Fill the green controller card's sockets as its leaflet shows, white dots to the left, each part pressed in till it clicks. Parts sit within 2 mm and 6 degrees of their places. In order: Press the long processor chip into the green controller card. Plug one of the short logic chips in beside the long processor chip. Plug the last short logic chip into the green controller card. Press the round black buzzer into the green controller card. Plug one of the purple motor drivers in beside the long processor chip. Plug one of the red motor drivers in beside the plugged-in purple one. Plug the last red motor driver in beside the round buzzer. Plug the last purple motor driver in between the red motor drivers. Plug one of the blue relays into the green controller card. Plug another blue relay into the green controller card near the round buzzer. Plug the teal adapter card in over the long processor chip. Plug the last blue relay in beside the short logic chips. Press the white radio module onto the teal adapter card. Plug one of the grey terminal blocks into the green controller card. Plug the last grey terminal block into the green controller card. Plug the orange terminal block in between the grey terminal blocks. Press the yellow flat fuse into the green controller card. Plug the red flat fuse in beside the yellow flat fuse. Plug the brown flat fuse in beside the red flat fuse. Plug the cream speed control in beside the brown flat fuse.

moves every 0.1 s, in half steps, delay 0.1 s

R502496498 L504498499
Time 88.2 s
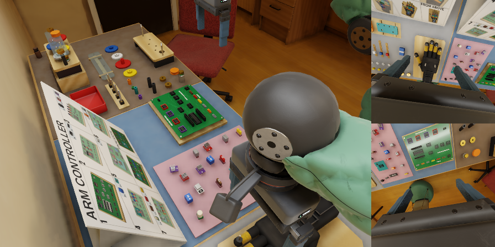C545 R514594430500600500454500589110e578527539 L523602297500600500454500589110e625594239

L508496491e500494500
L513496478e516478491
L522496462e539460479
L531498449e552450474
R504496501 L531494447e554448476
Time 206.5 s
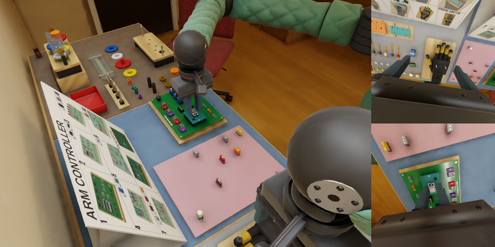C545 R498642402500600500414500450021e530604520 L531602284500600500454500589110e642579232

R504510401500498500497
R506518401
R506522413
R505524427
R504524452
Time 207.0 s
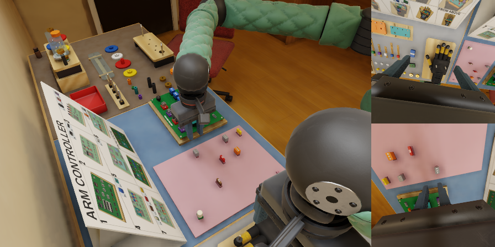C545 R499646380501600500414501449023e522605503 L530602284500600500454500589110e641579232

R504520472
R502510488
hold
hold
hold
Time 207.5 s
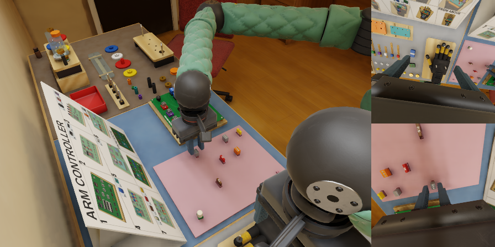C545 R499651373500600500414500449023e520607496 L531602284500600500454500589110e642579232

R502504500500502500500e497500493
R502510500500504500500
R502514500
R502518502
hold
R502500500
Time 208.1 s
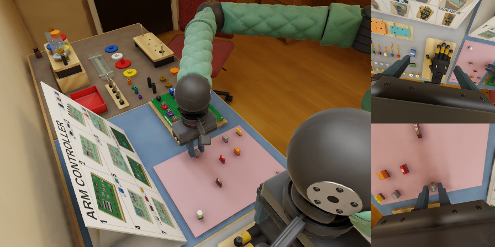C545 R499654373501600500413500451023e520608497 L531602284500600500454500589110e642578232

R502496498500500502483
hold
R502498500
hold
R502496500
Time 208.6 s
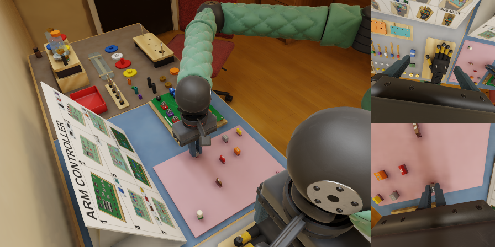C545 R499654373500600500413500451011e520608497 L531602284500600500454500589110e642578232

R504482501
R504466503
R507450518
R510442539
R514444568
R518456591e528490571
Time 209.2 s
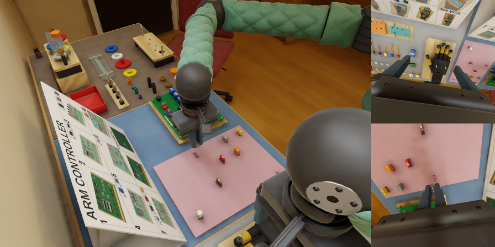C545 R500646377500600500413499451011e521605500 L531602284500600500454500589110e642578232

R519466608e539494590
R520478610e543494587
R520492612502498498500
R520502610
R521514598
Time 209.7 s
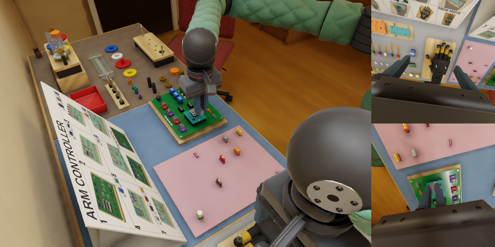C545 R504639406500600500414500450011e536603530 L531602284500600500454500589110e642578232

R518526579
R512530551
R507528526
R505516507
hold
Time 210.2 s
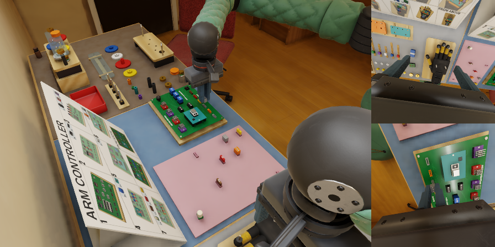C545 R507646421500600500414500450011e543606540 L531602284500600500454500589110e642579232

hold
hold
R500500498
R501506496
R501514496
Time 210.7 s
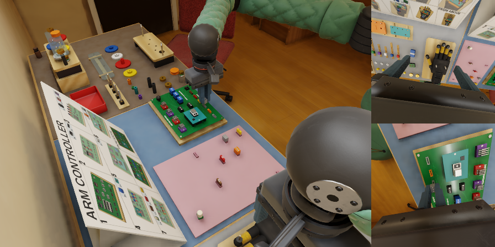C545 R507647422500600500413500450011e544606541 L531602284500600500454500589110e642579232

R502518498
R502518498
R504512499
R502508498
R502502498e493500493
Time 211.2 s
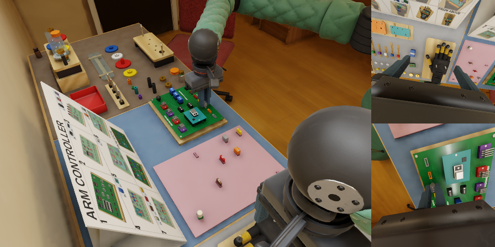C545 R507650421500600500413500450011e544607541 L531601284500600500454500589110e642578232

Re493498493
R502502498500498500500
hold
hold
R502502498500500500514
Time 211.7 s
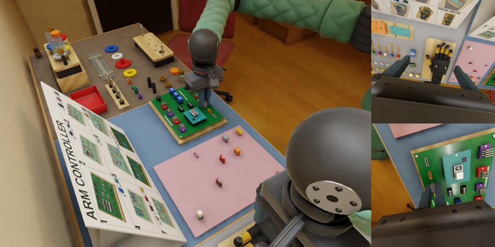C545 R507650421500600500414500450011e544607541 L531602284500600500454500589110e642578232

R502502498500500500509
hold
hold
R502492498
R504480499
R505468497
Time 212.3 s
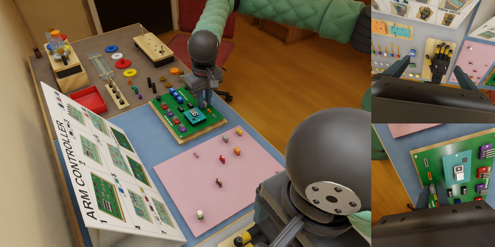C545 R507650421500600500414500450020e544607541 L530602284500600500454500589110e642578231

R511464478
R520468453500500500503
R532480425500498500500
R537492410e447494422
R540504404500498500500
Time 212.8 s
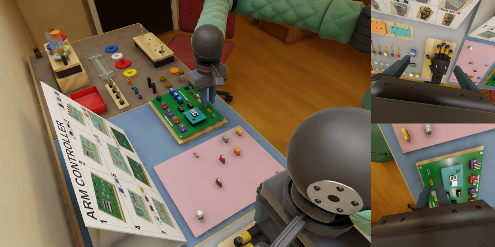C545 R511644412500600500414500449023e538605533 L531602284500600500454500589110e642578231

R542510405
R538514416498498500500
R531518429
R522520453500498500500
R514518472e485504466
